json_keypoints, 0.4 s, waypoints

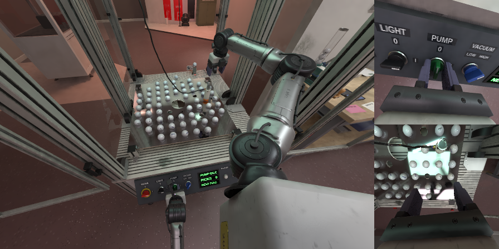R 135 -807 1158, 8 -15 -99, -86 -52 1, 70. L 270 -235 738, 25 -66 -71, -93 -36 0, 27. Base. Head -80 50. Camera 173 -76 1519, 11 -63 -77, -98 -17 0
{"right": {"points": [125.2, -789.5, 1275.8, 173.3, -784.3, 1157.1, 96.3, -830.7, 1158.0]}, "left": {"points": [239.8, -156.1, 822.5, 247.9, -243.9, 737.7, 292.1, -226.8, 737.5]}, "base": [0.0, 0.0, 0.000], "head": [-1.397, 0.872]}

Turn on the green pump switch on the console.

{"right": {"points": [125.3, -789.5, 1275.8, 173.4, -784.2, 1157.1, 96.4, -830.7, 1157.9]}, "left": {"points": [239.6, -155.9, 823.2, 248.1, -243.4, 738.4, 291.7, -226.7, 738.3]}, "base": [0.2, 0.0, -0.001], "head": [-1.395, 0.874]}
